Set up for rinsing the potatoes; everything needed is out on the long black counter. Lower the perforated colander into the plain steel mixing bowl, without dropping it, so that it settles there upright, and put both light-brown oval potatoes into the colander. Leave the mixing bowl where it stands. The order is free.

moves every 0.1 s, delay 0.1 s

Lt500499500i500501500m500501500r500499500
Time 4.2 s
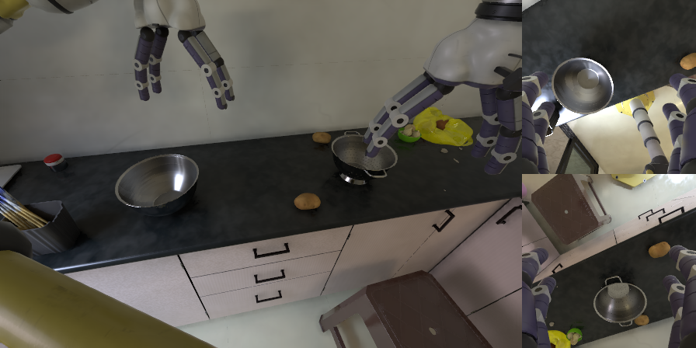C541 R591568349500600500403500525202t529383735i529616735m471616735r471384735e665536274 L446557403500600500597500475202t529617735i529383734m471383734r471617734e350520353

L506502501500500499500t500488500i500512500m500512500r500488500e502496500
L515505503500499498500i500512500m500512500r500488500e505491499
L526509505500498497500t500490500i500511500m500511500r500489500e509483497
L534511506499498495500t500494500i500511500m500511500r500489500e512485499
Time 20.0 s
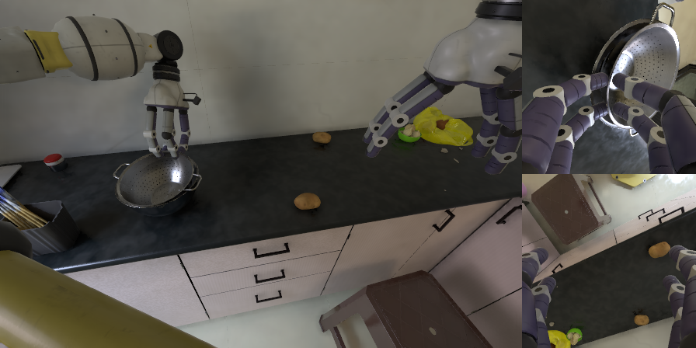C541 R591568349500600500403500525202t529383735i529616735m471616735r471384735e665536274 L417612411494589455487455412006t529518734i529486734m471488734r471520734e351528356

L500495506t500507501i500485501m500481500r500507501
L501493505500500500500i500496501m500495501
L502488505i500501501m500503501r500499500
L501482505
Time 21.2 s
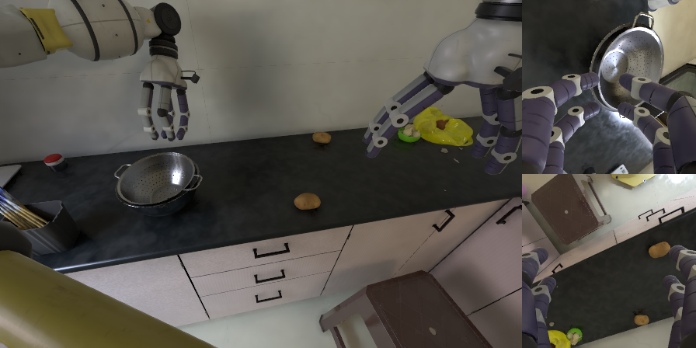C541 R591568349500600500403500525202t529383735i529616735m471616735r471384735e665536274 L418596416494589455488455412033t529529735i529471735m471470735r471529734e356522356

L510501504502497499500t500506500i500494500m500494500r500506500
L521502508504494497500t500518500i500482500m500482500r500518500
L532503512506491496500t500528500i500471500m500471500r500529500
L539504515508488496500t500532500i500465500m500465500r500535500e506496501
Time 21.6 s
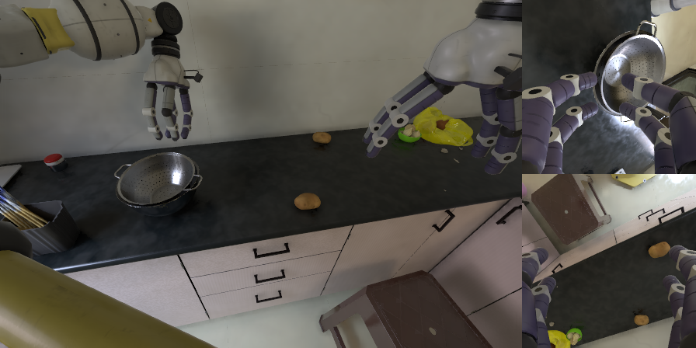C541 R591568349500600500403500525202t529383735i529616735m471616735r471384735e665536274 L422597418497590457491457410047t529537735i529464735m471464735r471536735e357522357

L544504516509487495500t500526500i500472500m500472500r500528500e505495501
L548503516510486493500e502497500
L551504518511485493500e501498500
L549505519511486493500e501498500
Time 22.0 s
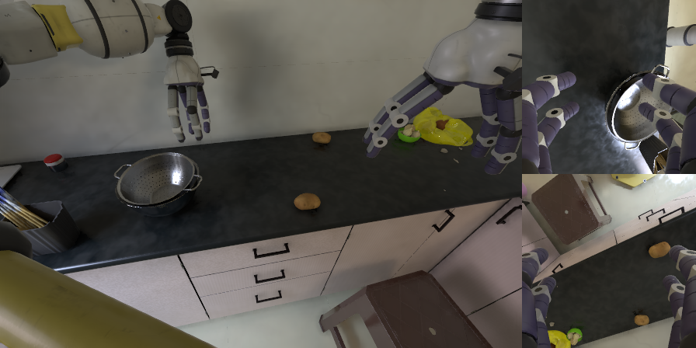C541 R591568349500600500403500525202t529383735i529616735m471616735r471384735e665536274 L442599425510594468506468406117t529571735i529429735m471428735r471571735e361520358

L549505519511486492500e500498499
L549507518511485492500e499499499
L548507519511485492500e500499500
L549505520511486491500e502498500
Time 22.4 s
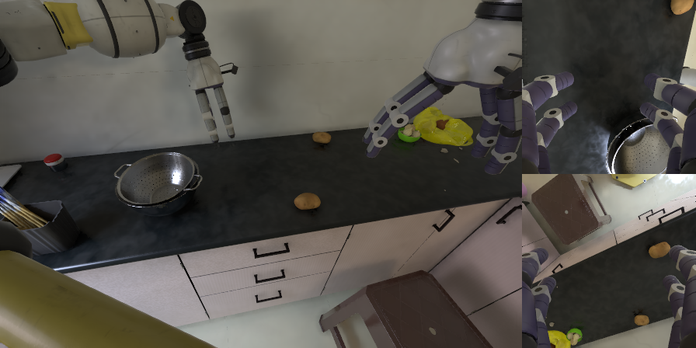C541 R591568349500600500403500525202t529383735i529616735m471616735r471384735e665536275 L464601433521597485525480405120t529573735i529427735m471427735r471573735e366519360

L549506520511486492500
L549506520512486492500
L548505519512486492500
L548505518512486492500e512492501
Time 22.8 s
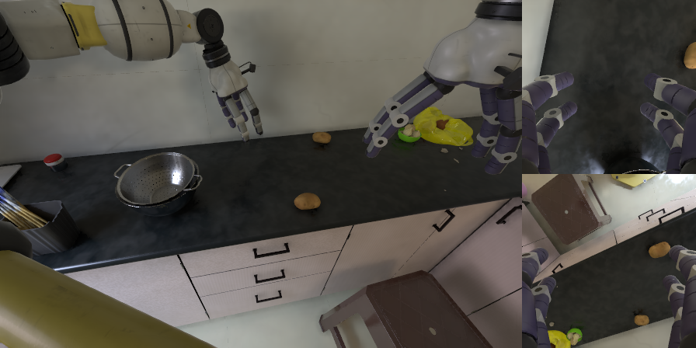C541 R591568349500600500403500525202t529383735i529616735m471616735r471384735e665536274 L486604443531595504543490410120t529573735i529427735m471427735r471573735e372518361

L549506519511486492500e519489501
L552506519511486492500e525489502
L553506519512485493500
L551504518512486493500e533492503
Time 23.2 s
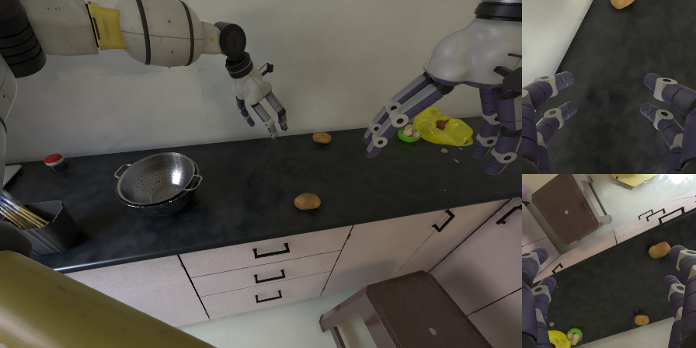C541 R591568349500600500403500525202t529383735i529616735m471616735r471384735e665536275 L508606452536590524561497421120t529573735i529427735m471427735r471573735e383514363

L551504516512487493500e534497504
L552507516512486493500e539503506
L552508517512486493500e544505506
L551508517512486493500e549505504
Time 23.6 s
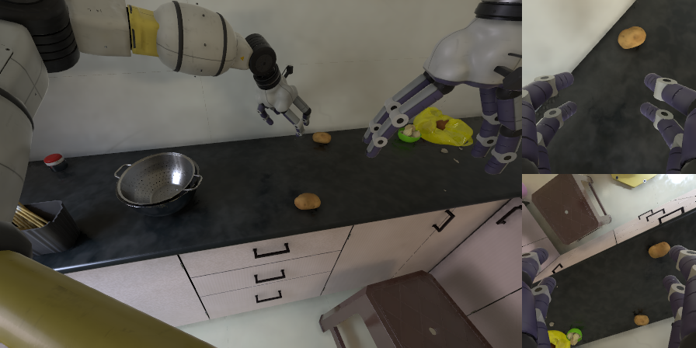C541 R591568349500600500403500525202t529383735i529616735m471616735r471384735e665536275 L530608460536582544577501436120t529573735i529427735m471426735r471573735e401513365

L551505518512486494500e551513505
L553505518512486494500e557517503
L552507519513486494500
L551509519513487494500
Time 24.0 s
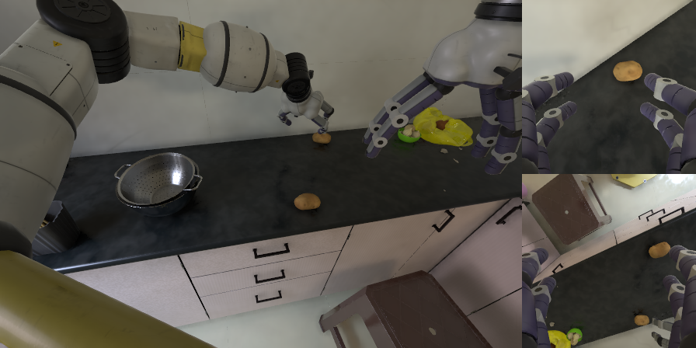C541 R591568349500600500403500525202t529383735i529616735m471616735r471384735e665536274 L552611469530572562589502454120t529573735i529427735m471426735r471573735e424519367

L545513519511489495500
L536519519509491496500
L523524516507495497500
L510523513
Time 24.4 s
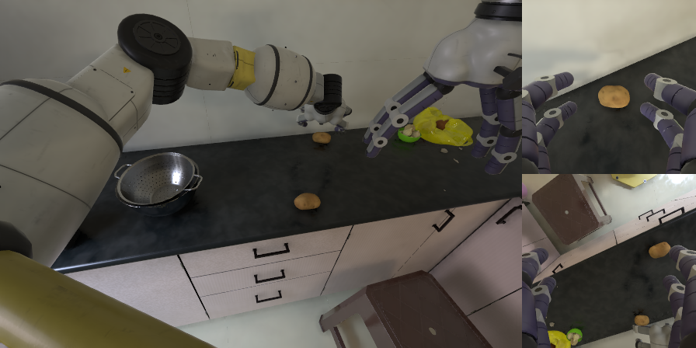C541 R591568349500600500403500525202t529383735i529616735m471616735r471384735e665536275 L571616477522563574596500471120t529573735i529427735m471427735r471573735e450530364

L501513508504500499500e502515503
hold
L500500500
hold
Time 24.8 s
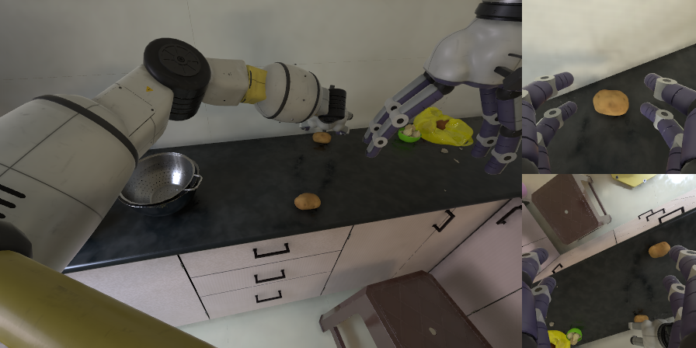C541 R591568349500600500403500525202t529383735i529616735m471616735r471384735e665536274 L573622481522560577596500473120t529573735i529427735m471427735r471573735e455537364

hold
hold
hold
L499501501
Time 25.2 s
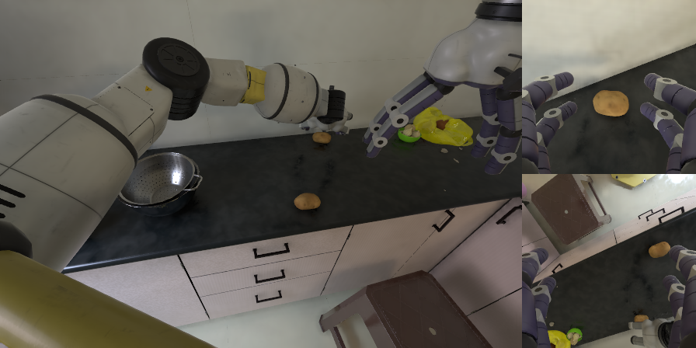C541 R591568349500600500403500525202t529383735i529616735m471616735r471384735e665536274 L573622481522559578596500473120t529573735i529427735m471427735r471573735e454537365

L499501501
hold
hold
hold
L502500500500496500500
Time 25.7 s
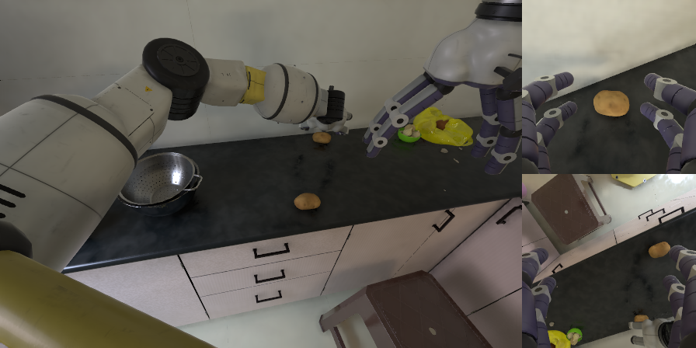C541 R591568349500600500403500525202t529383735i529616735m471616735r471384735e665536274 L573623481522559578596500473120t529573735i529427735m471427735r471573735e454537365

L505501501500492500500
L509502501500488501500
L509503502500486501500
L509509505501486500500
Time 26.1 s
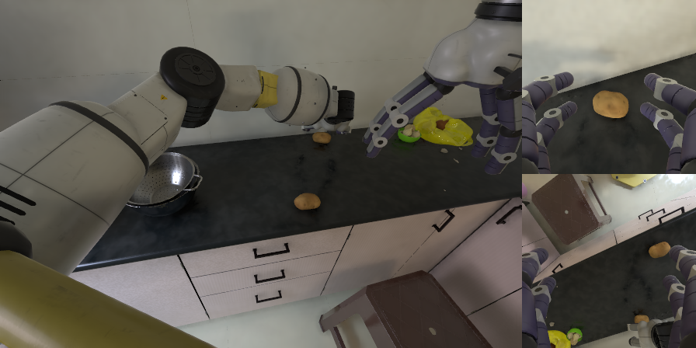C541 R591568349500600500403500525202t529383735i529616735m471616735r471384735e665536274 L575623482512560579599500485120t529573735i529427735m471426735r471573735e462540362

L507516508502487500500e544540482
L504525511502492501500e532544486
L501530512502497501500
L499525513
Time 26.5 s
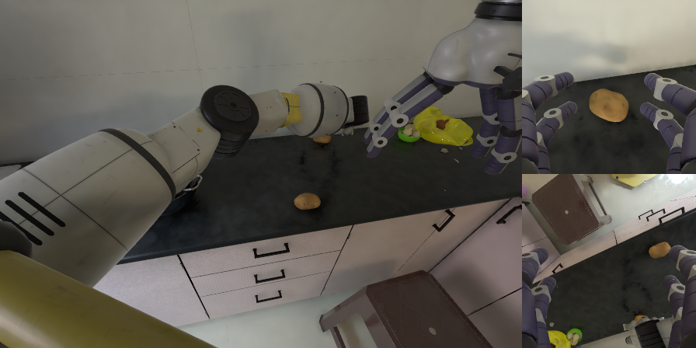C541 R591568349500600500403500525202t529383735i529616735m471616735r471384735e665536275 L576632486500561579600501500120t529573735i529427735m471426735r471573735e479556355

L499520510
L501511506502500500500
hold
hold
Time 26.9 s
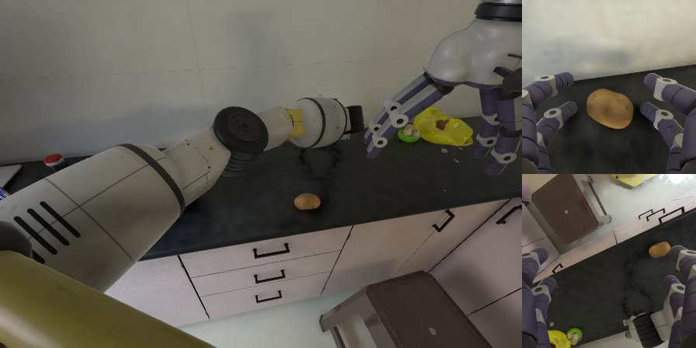C541 R591568349500600500403500525202t529383735i529616735m471616735r471384735e665536274 L576639489500560580600500500120t529573735i529427735m471426735r471573735e484566352

hold
hold
hold
hold
L501500499
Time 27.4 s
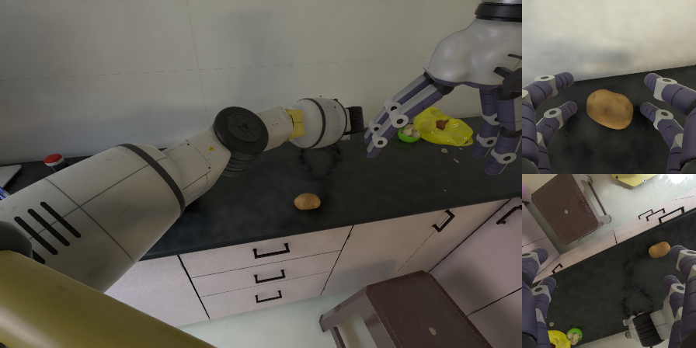C541 R591568349500600500403500525202t529383735i529616735m471616735r471384735e665536274 L576638489500559581600500500120t529573735i529427735m471426735r471573735e484566352

hold
hold
hold
Lt500488500i500511500m500512500r500488500
hold
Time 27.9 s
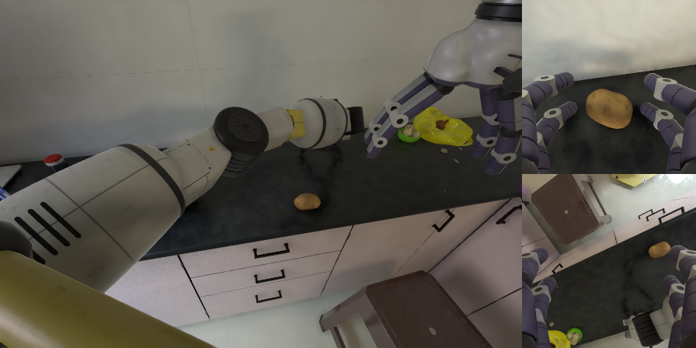C541 R591568349500600500403500525202t529383735i529616735m471616735r471384735e665536274 L576638489500559581600500500120t529573735i529427735m471426735r471573735e484566352

Lt500488500i500511500m500512500r500488500
Lt500488500i500512500m500512500r500488500
Lt500488500i500512500m500512500r500488500
Lt500488500i500512500m500512500r500488500
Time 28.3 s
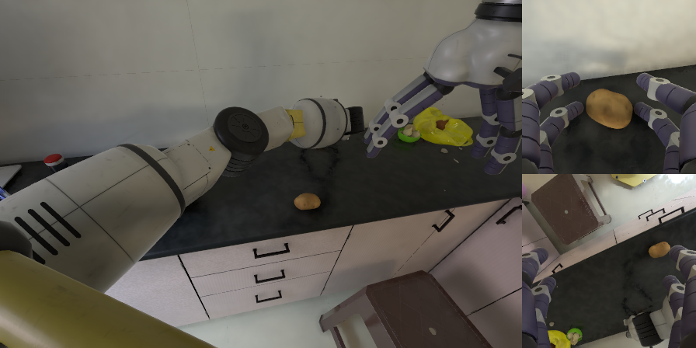C541 R591568349500600500403500525202t529383735i529616735m471616735r471384735e665536274 L576638489500559581600500500092t529558735i529440735m471441735r471559735e484566352

Lt500487500i500513500m500506500r500499500
Lt500487500i500513500m500500499
Lt500487499i500513499r500501499
Lt500494499i500513499
